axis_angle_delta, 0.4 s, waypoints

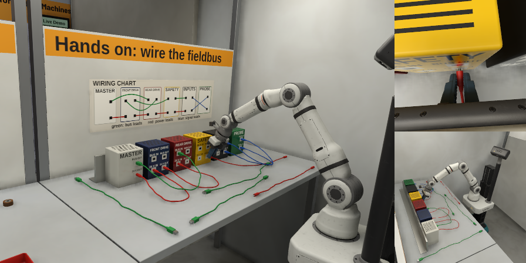R 724 -104 50, 46 -5 -89, -9 -100 1, 11. Base. Camera -142 1169 510, 59 -78 -21, -79 -61 6

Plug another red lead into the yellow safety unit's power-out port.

position: 1.0 -0.1 0.0; rotation: -0.08 -0.99 0.10 0.8; gripper: 0.0
